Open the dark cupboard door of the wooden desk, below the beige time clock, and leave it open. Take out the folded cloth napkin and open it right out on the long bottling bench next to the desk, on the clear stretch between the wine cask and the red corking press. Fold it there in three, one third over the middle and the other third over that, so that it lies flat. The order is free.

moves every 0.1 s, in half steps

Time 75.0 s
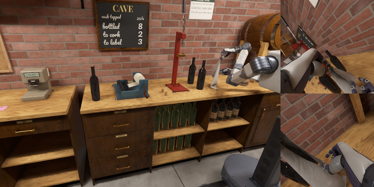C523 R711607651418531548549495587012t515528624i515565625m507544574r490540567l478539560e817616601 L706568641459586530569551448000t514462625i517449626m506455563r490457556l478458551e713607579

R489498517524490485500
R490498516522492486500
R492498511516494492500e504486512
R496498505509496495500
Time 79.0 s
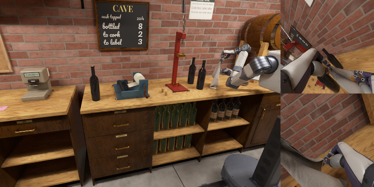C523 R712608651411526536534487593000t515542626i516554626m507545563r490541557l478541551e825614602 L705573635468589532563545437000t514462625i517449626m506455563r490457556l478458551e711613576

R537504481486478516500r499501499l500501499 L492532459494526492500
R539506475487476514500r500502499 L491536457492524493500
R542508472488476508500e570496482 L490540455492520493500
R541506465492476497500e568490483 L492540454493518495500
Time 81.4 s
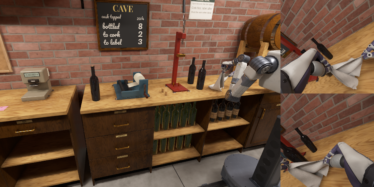C523 R732612629410544493491497600000t515542626i516554626m507545562r490543556l478542551e860595601 L702596611485594530544534417000t514462625i517449626m506455563r490457556l478458551e701634549

hold
hold
hold
hold
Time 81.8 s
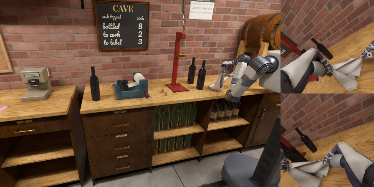C523 R732612629410544493491497600000t515542626i516554626m507545562r490543556l478542551e860595601 L702596611485594530544534417000t514462625i517449626m506455563r490457556l478458551e701634549

R503482514 L503484514501502502500e515492519
R506462529 L505466531e531478543
R511438548 L508442550503502501500e544460567
R515424560 L512428562504504503500e543446579
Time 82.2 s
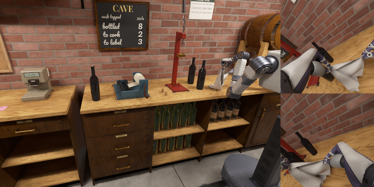C523 R734603635410544493491497600000t515542626i516554626m507545562r490543556l478542551e861590603 L703587618484594532543535417000t514462625i517449626m506455563r490457556l478458551e707629557

R517412568502498499500 L513418570504504503500e534434584
R514410567 L513418570504504503500e518430578
R514412567 L513420568504504503500e498428571
R514416567 L512424571505504502500e478428566
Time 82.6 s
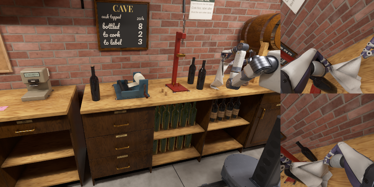C523 R737585649410544493490496599000t515542626i516554626m507545562r490543556l478542551e862573608 L706570632483593534540538416000t514462625i517449626m506455563r490457556l478458551e711615574

R514420571503500501500 L512430575505504502500e456426559
R514428576502502499500 L509438579505504502500e440426549
R513436581503502496500 L507444584505504502500e435426540
R510442585503502496500 L507452587505504502500e436426533
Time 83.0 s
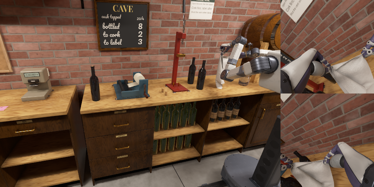C523 R740570665411545494490494599000t515542626i516554626m507545562r490543556l478542551e861560610 L709558649483591537537541416000t514462625i517449626m506455563r490457556l478458551e701599585

R510446585503502496500 L507456587505504502500e440424527
R510450585503502496500 L507460587505506502500e444422522
R511448587504502495500 L508460590505506502500e451416519
R511454587 L507464588507506501500e458416515
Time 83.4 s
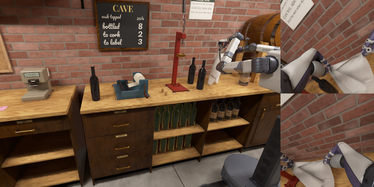C523 R742560683412548496491492599000t515542626i516554626m507545562r490543556l478542551e855551613 L710549668482590540533544416000t514462625i517449626m506455563r490457556l478458551e690582590

R510470585503502496500 L506484585e476436510
R508498577503502496500 L504512572504504500500e494472505
R503536546 L501546542502502499500
R498566510 L498568505502500499500
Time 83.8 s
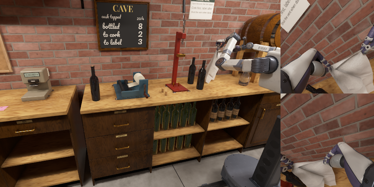C523 R744562696413549497492492599000t515542626i516554626m507545562r490543556l478542551e847553617 L711553679483589542532545417000t514462625i517449626m506455563r490457556l478458551e687574591

R492574468498500501500 L492572463500496500500e465558475
R486568438 L487564432499494498500e433540467
R483562419499498503500 L485556418498494496500e415518463
R481562415499498503500 L484558416496494497500e422516462
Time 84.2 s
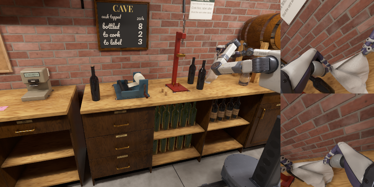C523 R741576683412548496491492599000t515542626i516554626m507545562r490543556l478542551e853556615 L708565666482589541536545418000t514462625i517449626m506455563r490457556l478458551e676583585

R482564417496498502500 L485560418495494498500e442530462
R483562423496498502500 L486558421495494498500
R486558424 L486554421495494498500
R485556422498498501500 L486550420495492498500
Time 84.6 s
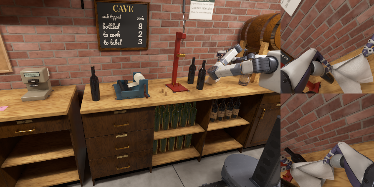C523 R737588667412547494491494599000t515542626i516554626m507545562r490543556l478542551e857568612 L705577650482591538540542419000t514462625i517449626m506455563r490457556l478458551e666591578

R484552421499498503500 L486546420495492498500
R484548425499498503500 L487542423495494498500
R486546429498498501500 L491540426495494498500e460504467
R487542430498498501500 L493536429495494498500e422438471
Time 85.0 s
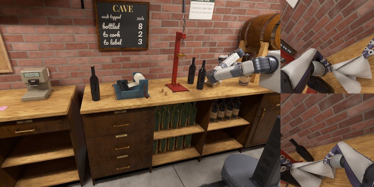C523 R734598652412546493490495599000t515542626i516554626m507545562r490543556l478542551e859581608 L703586634481592535544540419000t514462625i517449626m506455563r490457556l478458551e660597570

R486542429 L490534429495492498500e406390474
R486540429498498501500 L486534429495492498500e421390473
R486540429 L486534429494492497500e442402474
R487540432 L488534429494494497500e458420475
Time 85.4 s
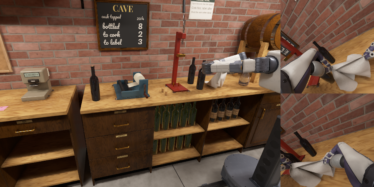C523 R731605639411546492489496599000t515542626i516554626m507545562r490543556l478542551e858591604 L701592621481593532548537421000t514462625i517449626m506455563r490457556l478458551e644576565

R490534442 L490528442495494498500e470438482
R492522459498498501500 L494520458496496497500e483454489
R495514478 L496510479
L498504492
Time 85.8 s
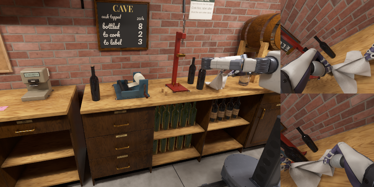C523 R730611630411545491488496599000t515542626i516554626m507545562r490543556l478542551e857597602 L699596612481594530551535422000t514462625i517449626m506455563r490457556l478458551e640566562

L500500500498500501500
hold
hold
hold
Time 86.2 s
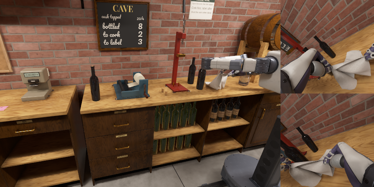C523 R730610630411545491488496599000t515542626i516554626m507545562r490543556l478542551e857597602 L699597612481594529551535421000t514462625i517449626m506455563r490457556l478458551e640566562

hold
hold
hold
hold
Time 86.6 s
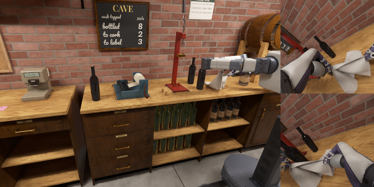C523 R730611630411545491488496599000t515542626i516554626m507545562r490543556l478542551e857597602 L699597612481594529551535421000t514462625i517449626m506455563r490457556l478458551e640566562

hold
hold
hold
hold
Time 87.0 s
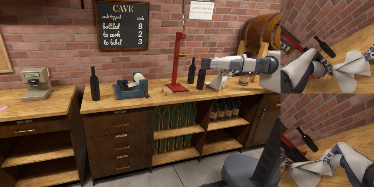C523 R730610630411545491488496599000t515542626i516554626m507545562r490543556l478542551e857597602 L699597612481594529551535421000t514462625i517449626m506455563r490457556l478458551e640566562

hold
hold
hold
hold
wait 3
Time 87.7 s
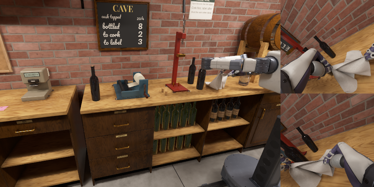C523 R730610630411545491488496599000t515542626i516554626m507545562r490543556l478542551e857597602 L699597612481594529551535421000t514462625i517449626m506455563r490457556l478458551e640566562

hold
hold
hold
hold
hold
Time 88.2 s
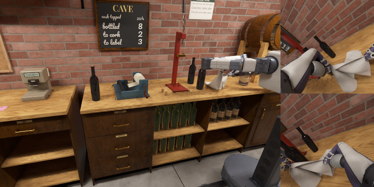C523 R730611630411545491488496599000t515542626i516554626m507545562r490543556l478542551e857597602 L699597612481594529551535421000t514462625i517449626m506455563r490457556l478458551e640566562

hold
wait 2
L501502502
R500502509501502497500 L501512506499502498500
R501504520504502495500 L500526513497506499500
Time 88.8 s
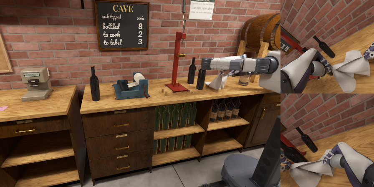C523 R730611631412546492489496599000t515542626i516554626m507545562r490543556l478542551e857597602 L699598613482594529550534421000t514462625i517449626m506455563r490457556l478458551e640567562

R500506531505500493500 L498540526496508497500
R501506540503500489500e493472517 L496546540496510497500
R501504549504502487500e489468522 L495542556496512497500
R499504550505502488500e487470523 L495536565497512499500
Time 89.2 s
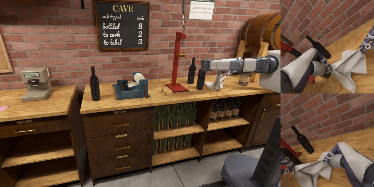C523 R730612640415553494489493599000t515542626i516554626m507545562r490543556l478542551e856593605 L699607622485595527545531416000t514462625i517448626m506455563r490457556l478458551e638570560

R499506550505502488500 L496536567499512498500
R498506553506502486500 L498540566499510498500
R497506551506500486500 L500544561499510498500e509512509
R496506549505500484500 L500550556499508498500e513514511
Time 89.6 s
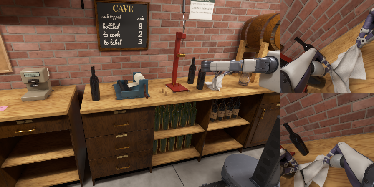C523 R730614650421561496488491599000t515542626i516554626m507545562r490543556l478542551e852587609 L699615635488596527539530413000t514462625i517449626m506455563r490457556l478458551e640573561

R498510548505500484500 L501552549499508498500e512518510
R497512547507500483500 L501556542499506498500e511522508
R495516543508500480500 L502556539499506498500
R494514541507500478500 L500554536497506499500
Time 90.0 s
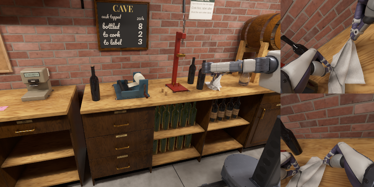C523 R729617660430571499487488598000t515542626i516554626m507545562r490543556l478542551e848582613 L699627644490596526535528411000t514462625i517449626m506455563r490457556l478458551e643577563

R493514531506500481500 L500544527499506498500
R496512522506500486500 L500534518500504500500
R497506511 L500518509
hold
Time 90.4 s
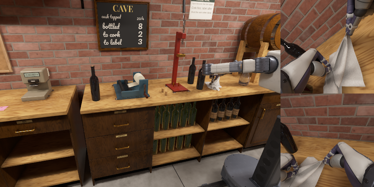C523 R729619664436576501486486598000t515542626i516554626m507545562r490543556l478542551e843580616 L699633647490596526533527410000t514462625i517449626m506455563r490457556l478458551e645580564

hold
L500500500
hold
Lt502486496
Lt502494497i500504498m500500503r500501502l501501502
Lt502506499i499490500m500500506r500502506l501503504
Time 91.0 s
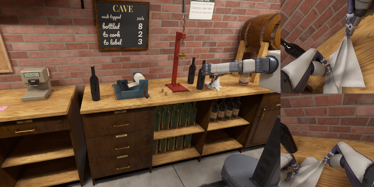C523 R729619664436576502486486598000t515542626i516554626m507545562r490543556l478542551e843580616 L699633647490596526533527410000t514462625i517448626m506455565r490458557l478459552e645580564

Lt501514499i498480500m500502508r500501506l500501505
Lt501515500i498481500m500501508r500501504l500501504
Lt500510500i499489500r500500502
Li500498500r500500502l500500502
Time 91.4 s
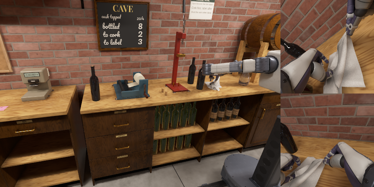C523 R729619664436576502486486598000t515542626i516554626m507545562r490543556l478542551e843580616 L699633647490596526533527410018t515476624i515429626m506457574r490459563l478460557e645580564

Lr500500502l500500502
Lr500500502
Lr500500502
Ll501500501
Lr500501501
L500496500l501501501
L497484495502504499500
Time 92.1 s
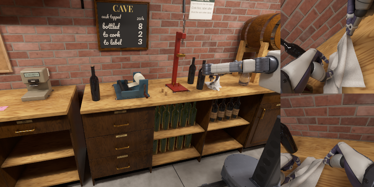C523 R729619664436576502486486598000t515542626i516554626m507545562r490543556l478542551e843580616 L699632647490596526533528410019t515477624i515430626m506457574r490460566l479461559e645580564

L492470484
L489460461502500499500e474478475
L490460438500492500500e474476475
L493474416495478498500e484490481
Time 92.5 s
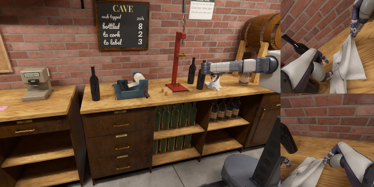C523 R729619664435576501486486598000t515542626i516554626m507545562r490543556l478542551e843580616 L697625638490596526535528411019t515477624i515430626m506457574r490460566l479461560e640576560

L499492406490468494500e494506489
L502500413489464492500e504514500
L503506424487462493500e512516510
L504508442489460492500
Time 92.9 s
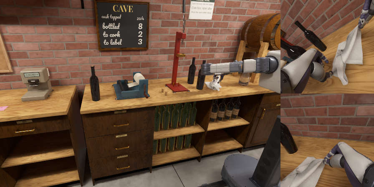C523 R729619664436576502486486598000t515542626i516554626m507545562r490543556l478542551e843580616 L697625620490598517558520421019t515477624i515430626m506457574r490460566l479461560e640578558

L505510457492458493500
L507512465492458493500
L507512469492460493500e525508527
L507512474491462491500e518466536
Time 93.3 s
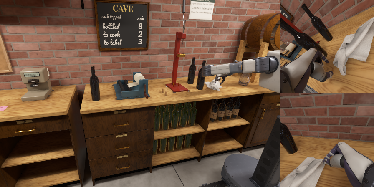C523 R729619664436576502486486598000t515542626i516554626m507545562r490543556l478542551e843580616 L698627613492599509579512440019t515477624i515430626m506457574r490460566l479461560e644583563

L504510473494460492500e517438541
L504510473494460492500e519442537
L504510473492462493500e517456529
L502508479493468495500e515472521
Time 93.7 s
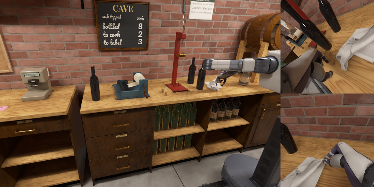C523 R729619664436576502486486598000t515542626i516554626m507545562r490543556l478542551e843580616 L699629607495600503593505464019t515477624i515430626m506457574r490460566l479461560e648572570

L502506486495478496500e508484512
L503504492498488496500e503490505
L501502497
hold
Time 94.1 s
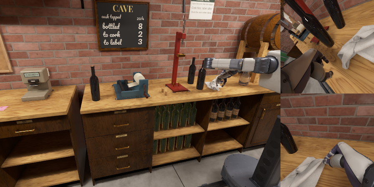C523 R729619664436576502486486598000t515542626i516554626m507545562r490543556l478542551e843580616 L699630606497600501596503471019t515477624i515430626m506457574r490460566l479461560e649569571

hold
L501504506500494500500t500499500i500502500
L502508512499484498500t500495499i500507499m500500499r500500499l500500499e512506510
L504516521499474498500t500497500i500503500m500500501r500500501l500499500e521504519
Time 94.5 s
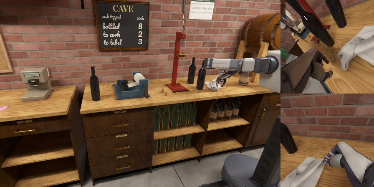C523 R729619664436576502486486598000t515542626i516554626m507545562r490543556l478542551e843580616 L700631607498600501598502478014t515474624i515434625m506457573r490460566l479461559e650570572

L507520526498466496500t500496499i500505499m499500500r500500499e528502524
L508522529498462496500t500500501i500499500m500500501r500500501l500500501e528502524
L507520530500462496500e531496525
L505516522501468497500e524492519
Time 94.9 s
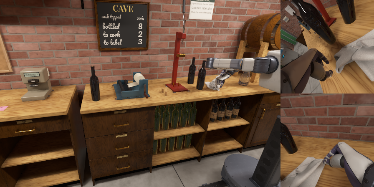C523 R729619664436576502486486598000t515542626i516554626m507545562r490543556l478542551e843580616 L701635613500600500600500504013t515474625i516434625m506457574r490460566l479461560e656570577

L502510517501478497500e519492515
L502506508499488498500
L499502503500496500500
L500500500
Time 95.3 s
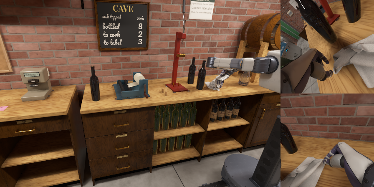C523 R729619664436576502486486598000t515542626i516554626m507545562r490543556l478542551e843580616 L701636615501600500599499512014t515474625i516433625m506457574r490460567l479461560e658569579

hold
hold
L498504501e501492502
L495510503e501492502
L490518503e501492502
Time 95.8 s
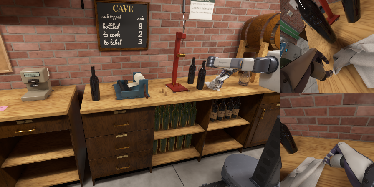C523 R729619664436576502486486598000t515542626i516554626m507545562r490543556l478542551e843580616 L701637615501600500599499512014t515474625i516433625m506457574r490460567l479461560e658568579

L490522503e501492502
L494524501
L498524501
L500522500
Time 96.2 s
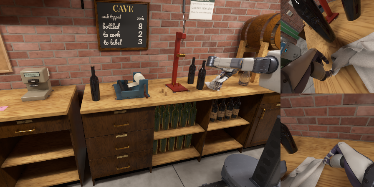C523 R729619664436576502486486598000t515542626i516554626m507545562r490543556l478542551e843580616 L700642615501600500599499512014t515474625i516433625m506457574r490460567l479461560e658568579

L501516502
hold
hold
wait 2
L499502498
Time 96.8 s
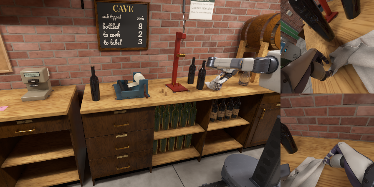C523 R729619664436576502486486598000t515542626i516554626m507545562r490543556l478542551e843580616 L700644616501600500599499512014t515474625i516433625m506457574r490460567l479461560e659570579

L500504500
L500506500
L500508500
Lt500500499
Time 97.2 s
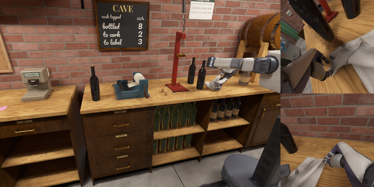C523 R729619664435576502486486598000t515542626i516554626m507545562r490543556l478542551e843580616 L700645615501600500599499512013t515473625i515433625m506457574r490460567l479461560e659570579

L500506500i499500500
hold
hold
hold
Lt500496500i500504500
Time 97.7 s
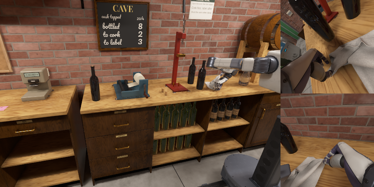C523 R729619664436576502486486598000t515542626i516554626m507545562r490543556l478542551e843580616 L700645616500600500599500512013t515473624i515433625m506457574r490460567l479461560e659570579

hold
Li500504500
Lt500497501i501505500
Li501506500
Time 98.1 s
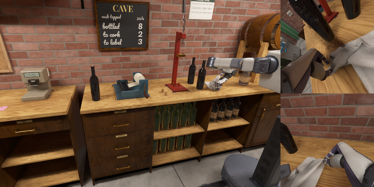C523 R729619664436576502486486598000t515542626i516554626m507545562r490543556l478542551e843580616 L700644616500600500599500512009t515469624i515435626m506457574r490460567l479461560e659570579

L502506499t500497500i501506500
L502506499t500495500i501508500
Lt500495500i501509499
Lt500495500i501510499
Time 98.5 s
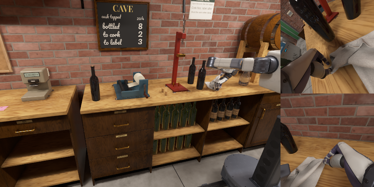C523 R729619664436576502486486598000t515542626i516554626m507545562r490543556l478542551e843580616 L699644615500600500599500512002t515465625i516439627m506457574r490460567l479461560e659570579

Lt500495500i501510499
Lt500495500i501509499
L502504499t500495500i501509498
Lt500494500i501507498
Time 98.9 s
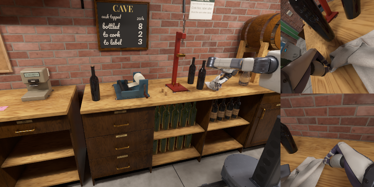C523 R729619664436576502486486598000t515542626i516554626m507545562r490543556l478542551e843580616 L700644615500600500599500512000t515460625i516448626m506457574r490460567l479461560e659570579

L500504500t500494500
Lt500493499
Lt500493497i501508497m500500499r500500499l500500499
Lt501488496i502513496m500500497r500500497l500500497
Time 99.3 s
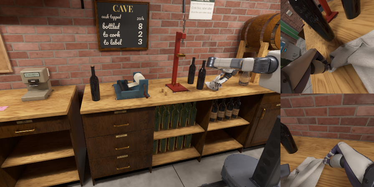C523 R729619664435576502486486598000t515542626i516554626m507545562r490543556l478542551e843580616 L700644616501600500599499512000t515458626i516447626m506457574r490460566l479461560e659570579

L500500500t501486495i503515494l501500497
L498498501m500500497r500500497
L498494501i502514495m500500497r500500497l501499497
L499484498m500500497r500500497e498484501
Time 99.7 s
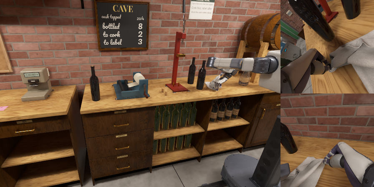C523 R729619664436576502486486598000t515542626i516554626m507545562r490543556l478542551e843580616 L700644616501600500599499512000t515457625i518448626m506456570r490460563l479461556e659570579

L501474497499498498500m500500497r500500497l500500498e500466504
L500472500m500500497r500500497l500500498e500462504
L500478500m500500497l500500498
L500486500m500500497r500499497l500499498
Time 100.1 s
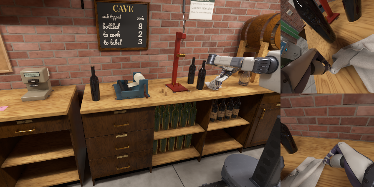C523 R729619664435576502486486598000t515542626i516554626m507545562r490543556l478542551e843580616 L700639615501600500599499513000t514458625i517448626m506456566r491460559l479460553e658564580

Lt501495498i501505499m500499499r499498499l500499499
Lm500500502r499499502l500500502
Lt501497498i500503499m500500505r500500504l500501503
Li500502499m500501505r500500505l500501504
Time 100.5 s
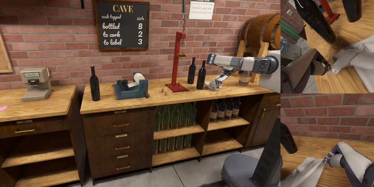C523 R729619664436576502486486598000t515542626i516554626m507545562r490543556l478542551e843580616 L700638615501600500599499513000t514460625i517449625m506456567r490459560l478460554e658563580

Lm500500504r500500504l501501503
Lt500496499i501500500m500500503l501500503
Lt500497499i500498500m500500503r500500502
hold
